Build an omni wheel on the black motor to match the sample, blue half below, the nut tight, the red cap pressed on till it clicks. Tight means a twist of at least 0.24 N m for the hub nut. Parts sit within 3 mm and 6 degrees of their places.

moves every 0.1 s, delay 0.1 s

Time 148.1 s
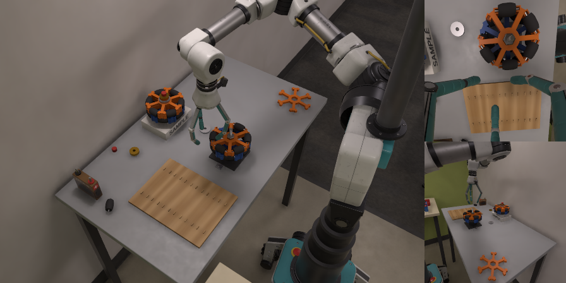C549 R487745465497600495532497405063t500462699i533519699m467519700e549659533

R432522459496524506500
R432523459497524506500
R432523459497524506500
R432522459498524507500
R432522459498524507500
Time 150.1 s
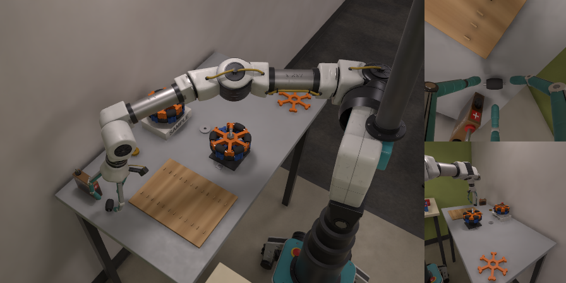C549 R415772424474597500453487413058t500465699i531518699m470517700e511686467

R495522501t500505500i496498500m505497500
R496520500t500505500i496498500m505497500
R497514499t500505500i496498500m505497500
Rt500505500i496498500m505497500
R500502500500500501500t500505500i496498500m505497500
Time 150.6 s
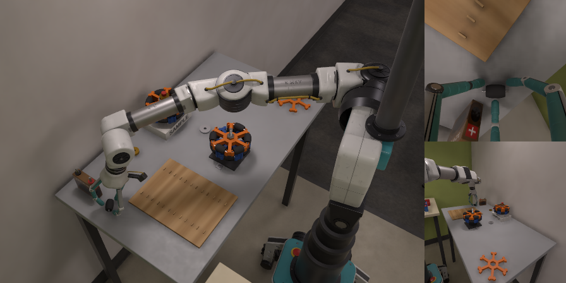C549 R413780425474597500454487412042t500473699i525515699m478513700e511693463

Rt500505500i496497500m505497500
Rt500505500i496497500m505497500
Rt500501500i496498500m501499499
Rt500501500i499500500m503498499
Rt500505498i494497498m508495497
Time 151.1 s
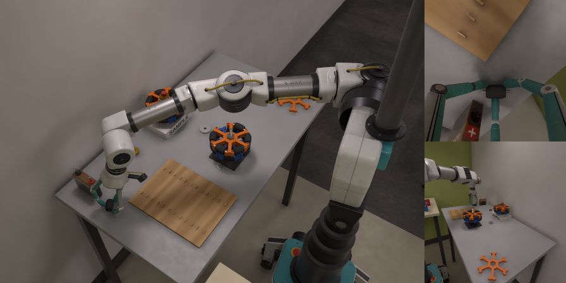C549 R413781425474597499454487412033t500477700i521512700m481511700e511693463

Rt500508497i491495497m511494496
R502499499t500508498m511494497
hold
Rt500506499i492497498m510493497
R504492501500499500500
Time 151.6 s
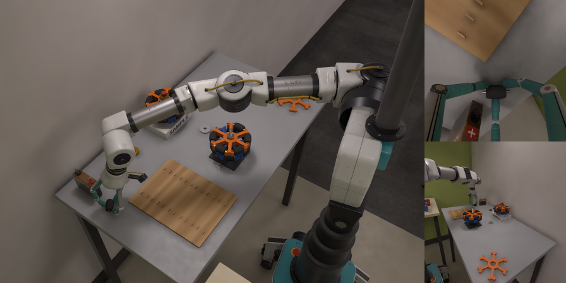C549 R413781425474596499454487412030t500479699i520511699m482511700e511693463

R508481505500498500500
R518472514500491500500
R533468526500482500500
R546469537500472500500
R557471545500465500500
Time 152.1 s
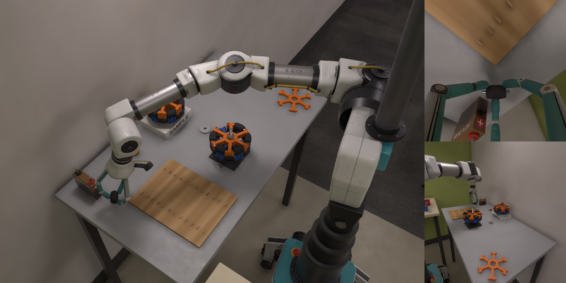C549 R419773430474596497465487407030t500479699i520511699m482511700e512686475

R563473549499461499500e536477591
R566475551500460499500i491498498m509492497
R566476552500459499500
R566477551500459499500
R565478551500458499500
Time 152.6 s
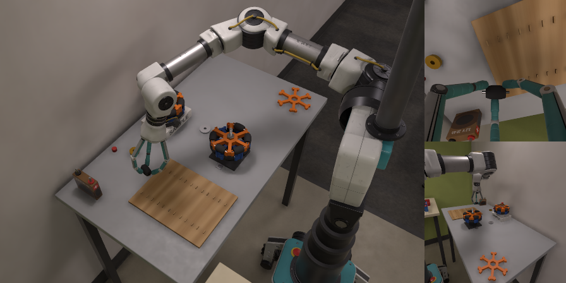C549 R445762450478596484519488403029t500479699i518511699m481510700e527674513

R564478551500458498500i494498498m511494496
R564477551500458498500
R564477550500459498500
R565477550500459499500
R565478550500459499500
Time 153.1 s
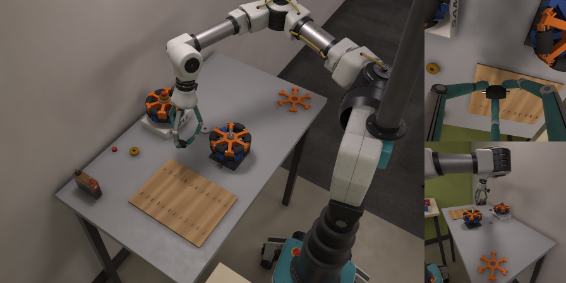C549 R472753471491596475570488429029t500479699i519510699m482511700e549675537

R565481550500458499500e551502529
R563488549500459498500i493499498m510492496e550504525
R558500544500461498500e544506520
R542517532500470498500e529512513
R526528518500479498500e515513507
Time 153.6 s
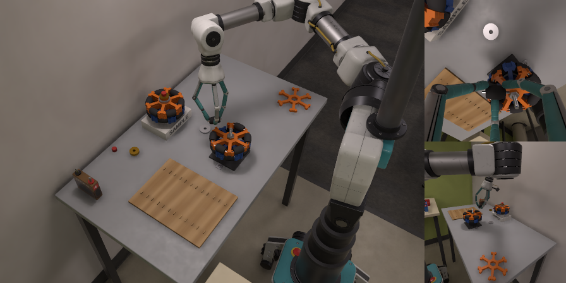C549 R498749492507596474597487479029t500480699i518510699m481510700e571676550

R511524507e503511502
R504513501501495499500i494500499
hold
hold
R500499499
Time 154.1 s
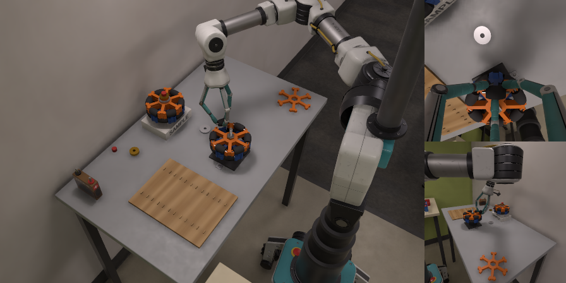C549 R503756495512596475599486492029t500480699i518511699m481510700e575679551

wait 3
R501500499499498501500
R501501499499497502500
R501502499
R500502499
R500503498
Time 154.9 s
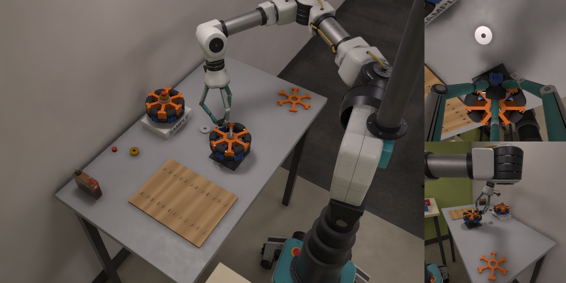C549 R503757495511596475599487494029t500480699i518511699m481510700e575680552

R500504498
R501505498
R501505499
R501506499
R500506499i494500499m511493497
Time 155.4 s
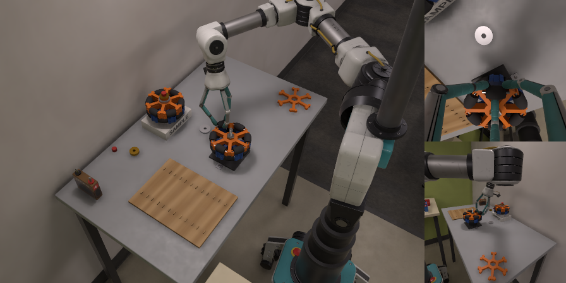C549 R503759495511596475599488495029t500480699i518511699m481510700e575681552

R500505499
R500503499
hold
R500499499
hold
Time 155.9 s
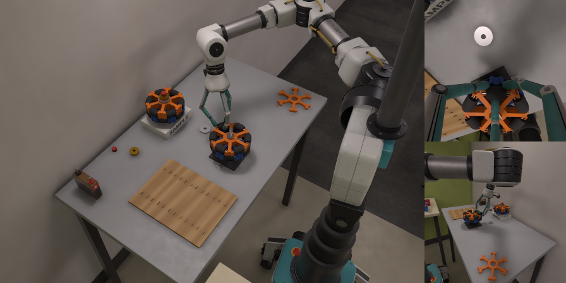C549 R503761495511596475599488495029t500481699i518512699m481511700e575682552

hold
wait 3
Rt500503499m510494496
R501499498t500501500i498500500m504497499
Rt500499500i501500500m499500500
Ri501501500m499500500
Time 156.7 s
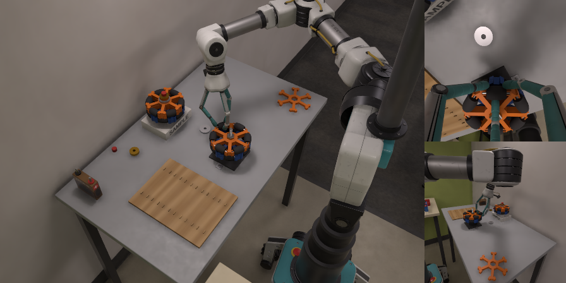C549 R503761495511596475599488495030t500481699i518512699m481512700e575682552

Rt500498500i502501500m499501500
R500498499t500498500i502502500m498501500
Rt500495500i504502500m496502500
Rt500494500i505502500m495503499
Rt500494500m497502499
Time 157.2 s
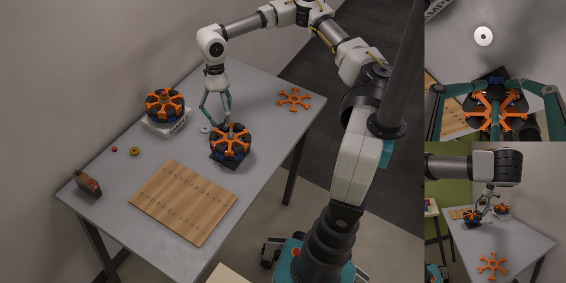C549 R503761495511596475599488495037t500477699i521514699m477513700e575682552

hold
hold
hold
R507490506500497500500t500498501i502501500m498501500
R516482515501493501500t500492501i507504500m493504500
R532482528503484502500t500487500i512506500m489506500
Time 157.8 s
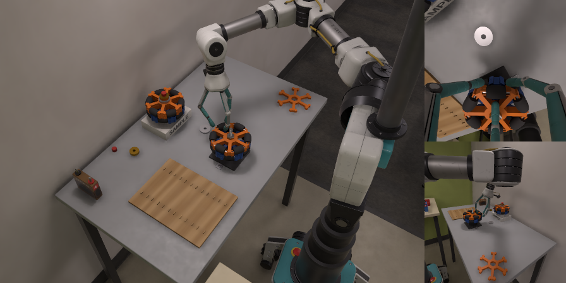C549 R503760495511596475599488495047t500470699i525515699m474515700e575682552

R548491537504475503500t500484500i514508500m486508500
R560502542505468503500t500483500i515509500m485508500
R565508544505464504500t500483500i515509500m485509500
R566511543506463504500t500483500i515509500m485509500
R567512543505463505500t500483500i515509500m485509500e575506503
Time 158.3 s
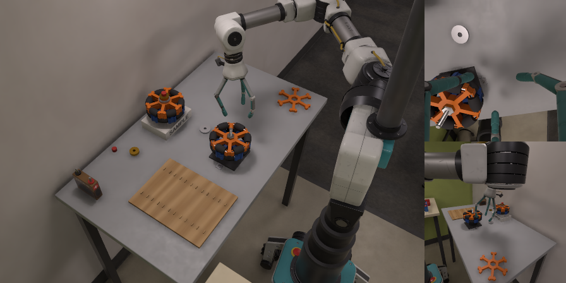C549 R522758511513598484595492529094t500446700i546527700m454526700e594681557

R567512543505463505500t500483500i515509500m485509500
R567512543504463506500t500484500i515508500m485509500
R568512543503463506500t500484500i515508500m485508500
R568512544502463506500t500487500i512506500m488506500
R568512544501463506500
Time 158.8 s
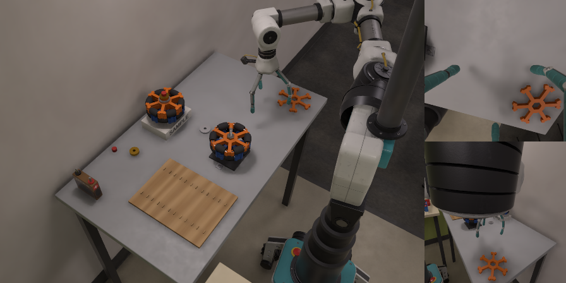C549 R549763531509600497568496573151t500418700i571541700m429541700e628685555

R566514543501464506500
R559517538501468505500
R548518531500474504500
R530514520500484503500e534508477
R515507510500492501500e517507488
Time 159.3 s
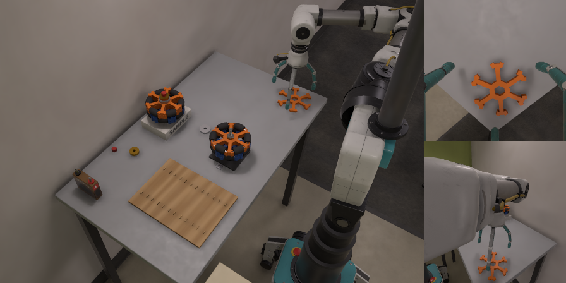C549 R575770548501600500527500596167t500410700i578544700m422544700e662690541

hold
R501499499
hold
hold
R500506498t500504500i496498500m504498500
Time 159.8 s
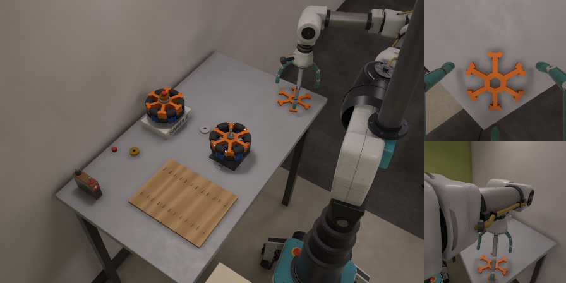C549 R578772551500600500520500598167t500410700i578544700m422544700e666692538

R499513497
R499520497t500504500
R499523498t500504500i497498500m503499500
R500520499i497498500m503498500
R501515499t500504500i497498500m503498500
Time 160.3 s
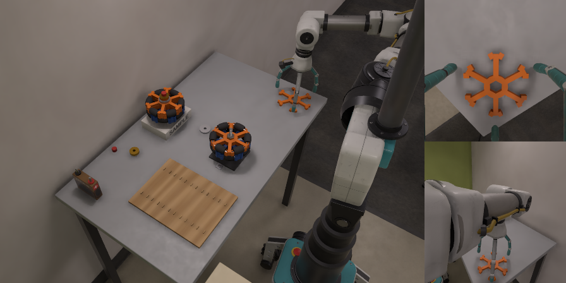C549 R578778551501600499520500598156t500416700i573542700m427542700e665691539

Rt500503499i497499499m503498499
Rt500503499i497499499m503499499
Rt500504500i496498500m503498500
Rt500506500i495497500m505497500
Rt500506500i495497500m505497500
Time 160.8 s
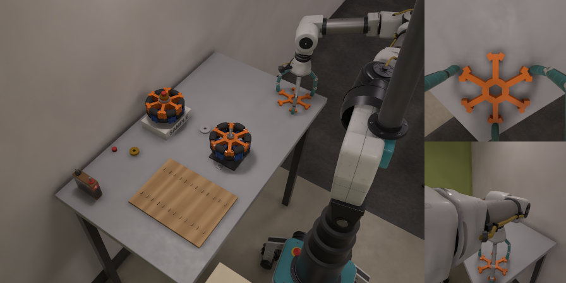C549 R578782551500600500520500598144t500422699i567539699m432539699e664691539

Rt500505500i496497500m504498500
Rt500505500i495497500m501500500
Rt500502501i497498501m503498501
Rt500507501i491495501m510495501
Rt500511501i486492502m516491502
R498492497t500513500i483490501m517490501
R495480493501499500500
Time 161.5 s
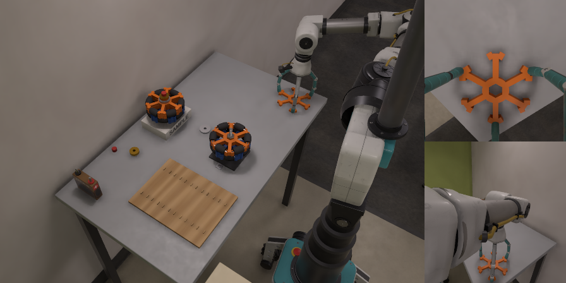C549 R578782551500600500520500598131t500429700i563536700m437537700e664691539

R485467483501494500500t500511501
R472458469500487500500e481499512
R459455456500480500500
R451455448500477500500
R449458444500476500500
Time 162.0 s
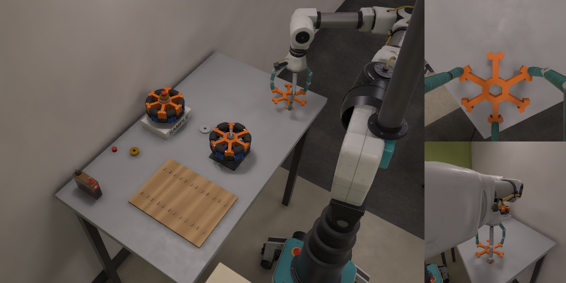C549 R568768541500600500505500600131t500429699i562536699m437536700e659691543

R448459443500475500500
R448460443500475500500e426481527
R447460443500475500500e420477522
R447460442499475500500e416473515
R447461442499475500500e416472509
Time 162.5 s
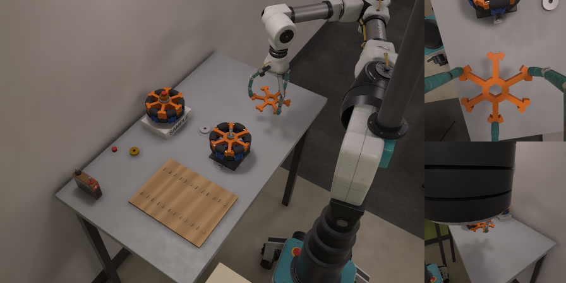C549 R546752518500600501470499595131t500429699i562536699m437536700e629684555

R447460442499475500500e416472501
R448460443500475500500e416472493
R447465442500476500500e417473486
R446473440500475501500e419478480
R450496445499476501500e428489477
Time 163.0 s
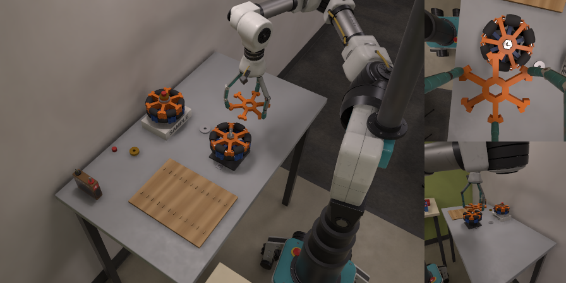C549 R524736494501600501438500579131t500429699i562536699m437536700e591671555

R461527456499475501500e445506482
R475550472500480500500
R488557485500486501500t500512501i483491501m517492501
R496545494
R501526498499497501500
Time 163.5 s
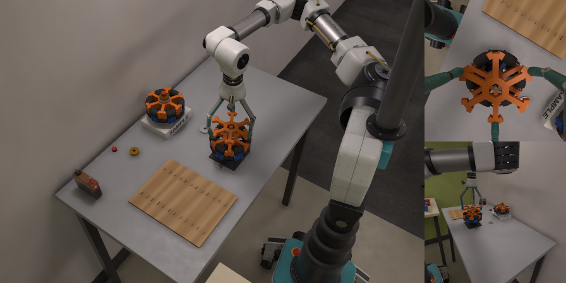C549 R510749480501600501418500557131t500429699i562536699m437536700e567672547

R502510499
hold
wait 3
R500500498
R500502498
R500504498
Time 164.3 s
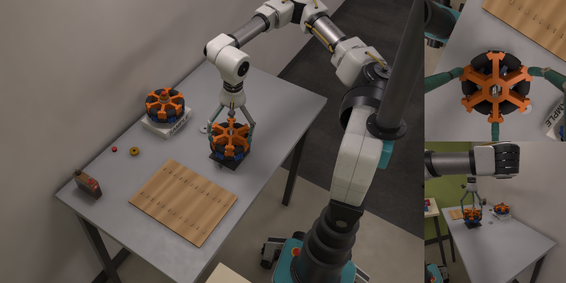C549 R511754480500600500417500556131t500429699i562536699m437536700e567676548

R501505499
R501505499
R501506499
R500506499
R500505498
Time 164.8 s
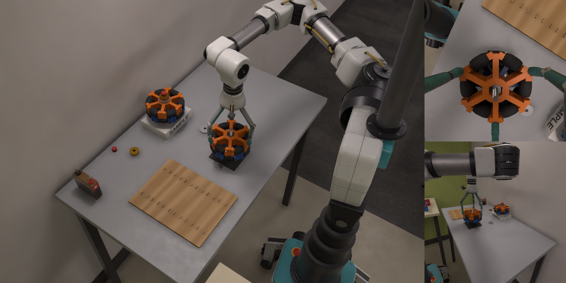C549 R511757480500600500417500556131t500429699i562536699m437536700e566677548

hold
hold
Rt500512501i483492501m517491501
hold
hold
Rt500506501i491495501m509495501
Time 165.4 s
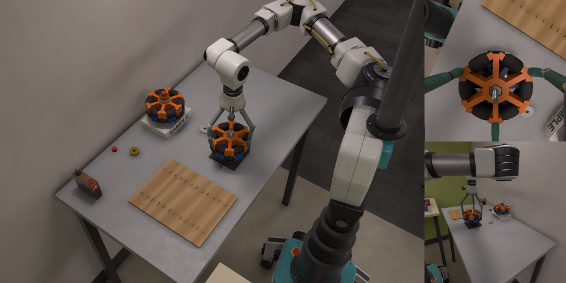C549 R511758480500600500417500556132t500429700i562537699m436537699e566678548

Rt500501500i500499500m501500500
Rt500499500i501500500m500500501
Rt500499500i501500500m499500500
Rt500498500i501501500m499501500
Rt500498500i502501500m499501500
Rt500492500i506503500m494504500
Rm495503500
Rm498501500
Rt500499500
R501498499
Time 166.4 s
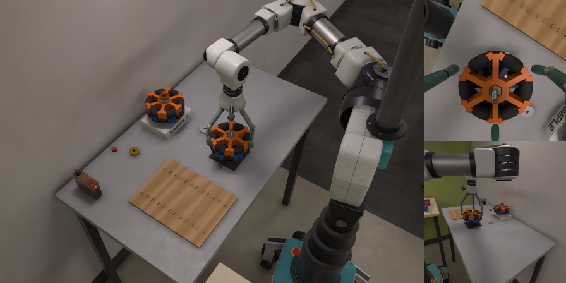C549 R510758480500600500417500556148t500419700i569540699m430540699e566678548

R501496499
R501493499
R500488499
R500484499
R500480499
R501482499
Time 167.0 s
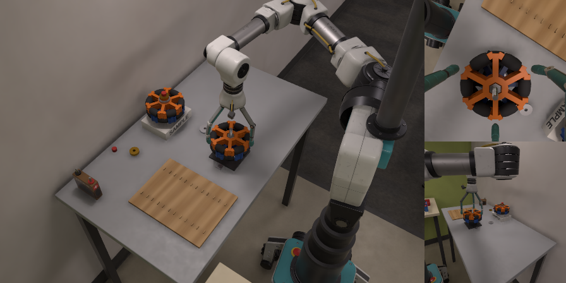C549 R510755480500600500417500556148t500420700i569541699m430540699e567677548

R501487498
hold
hold
hold
R492494510500499500500t500503500i497498500m502498500e506497502
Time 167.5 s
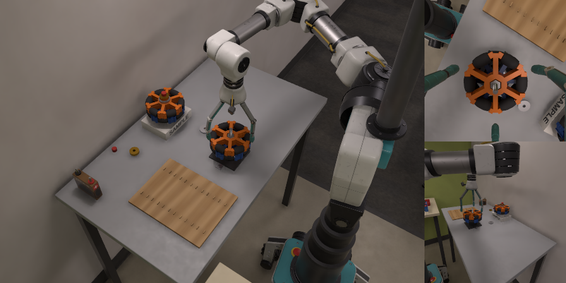C549 R511751480500600500417500556148t500420700i569541699m430540699e567675548

R482488524500497500500t500508500i493495500m507496500e509495503
R469485541500494500500t500512500i489493500m511494500
R461488553500491500500t500512500i489494500m511494500
R456498559501489501500t500512500i489494500m511494500
R457513559501489501500t500512500i489494500m511494500
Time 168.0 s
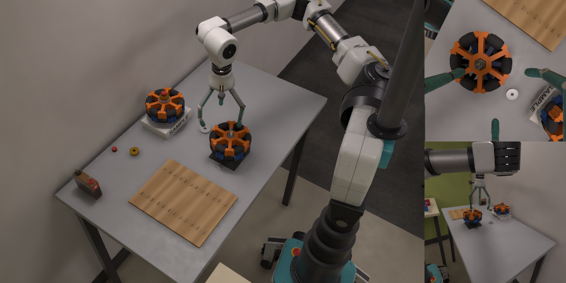C549 R500747493501600499413501550120t500434700i557533699m443533699e569674549

R466536547501489501500t500512500i489493500m511494500
R476556533501489500500t500512500i489494500m511494500e495523500
R487564518501491501500t500512500i489494500m510494500
R494560508501492501500t500503500i496498500m503498500
R499540501t500507499i491494499m509494499
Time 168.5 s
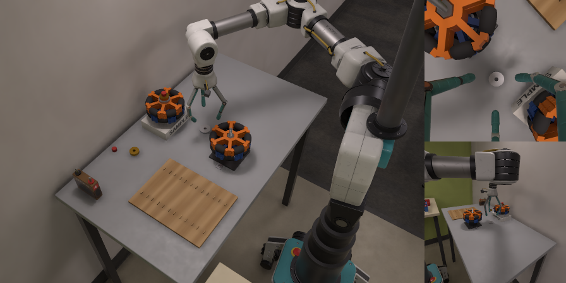C549 R488765510501600500407501536081t500453700i540523699m459524699e567681549

R500521499t500504500i498498500m503498500
Ri496497500m505497500
Ri502501501m499501501
hold
hold
R500506499t500505500i495498500m504497500
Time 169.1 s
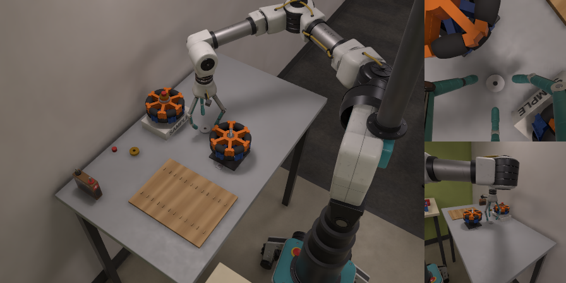C549 R488773510500600500406500533072t500457700i537521700m463522700e567685549

R500513499i495498500
R500521499t500505500i495497500m505497500
R500523499t500505500i496497500m505497500
R500520498t500505500i496497500m505497500
R501514498t500505500i495497500m505497500
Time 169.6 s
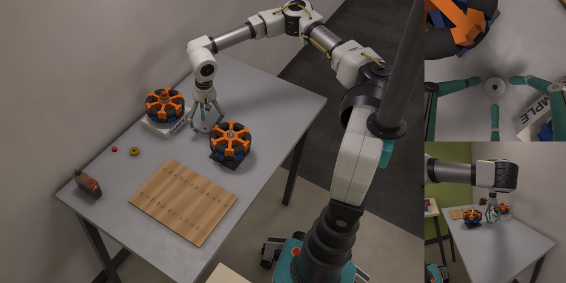C549 R488779510500600500406500533058t500465700i530517700m469517700e566688548

R501508498t500505500i495497500m505497500
Rt500505500i495497500m505497500
Rt500505500i495497500m505498500
Rt500505500i495497500m505498500
Rt500505500i495498500m505498500
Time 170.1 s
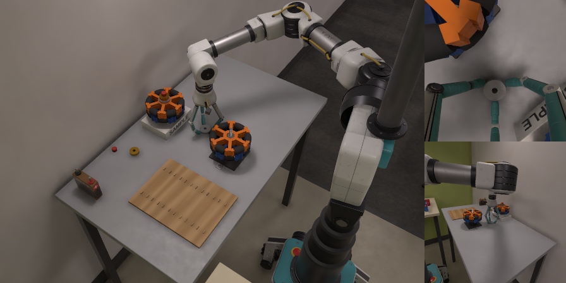C549 R488782510500600500406500533042t500473700i524513700m476514700e566690548

Rt500505500i495498500m505497500
Rt500501500i495497500m501500500
Rt500504498i495497498m506497498
Rt500508497i490494496m511494496
Rt500510497i488493496m514492496
R501493499
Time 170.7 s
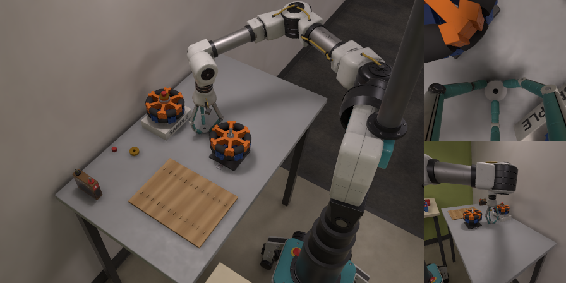C549 R488782510500600500406499533036t500477699i521512699m478513699e566690548

R501480499500501500500
R502461496500504500500i488494496
R506443492500510500500
R512433483500514500500e508471503
R520430472500517499500e508468502
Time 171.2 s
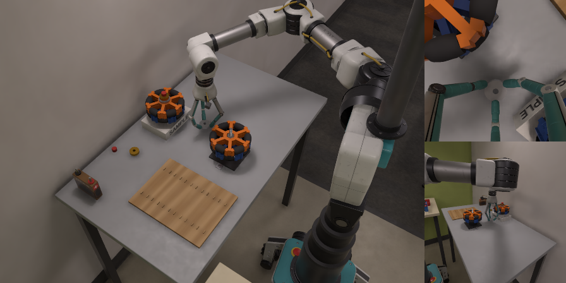C549 R488773509499600500407499537035t500477699i520511699m478513699e567686549

R528435462500519499500
R534443453500519499500
R539453447500519499500i488495497m513492496
R542462442500519499500
R537478448500517499500e496485496
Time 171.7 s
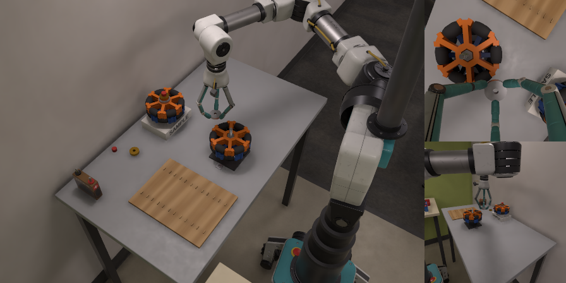C549 R499747495499600500420499560035t500477699i520511699m478513699e569674549

R529500460500513499500
R517513476500508499500
R509513488
R503506495499502500500
hold
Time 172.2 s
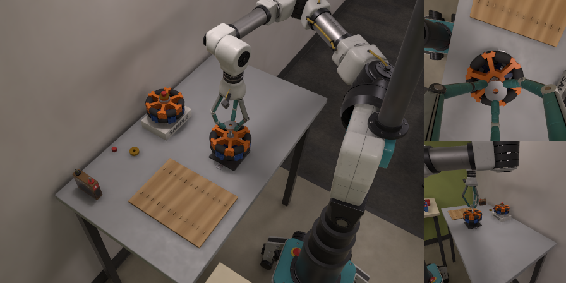C549 R510745480500600501432499573035t500477699i520511699m478513699e567671547

hold
Ri487496496
hold
R500500499
hold
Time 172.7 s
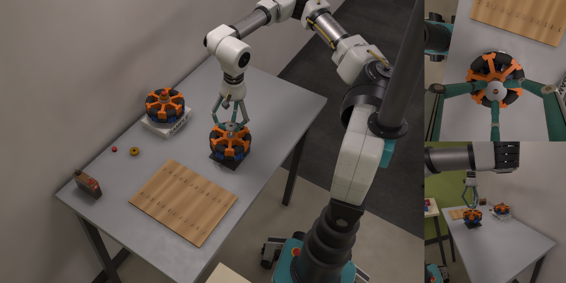C549 R510746479500600500432500573035t500477699i520512699m478513699e567671547

R500502499
R500502499
R501503498
R501503498
R501504498
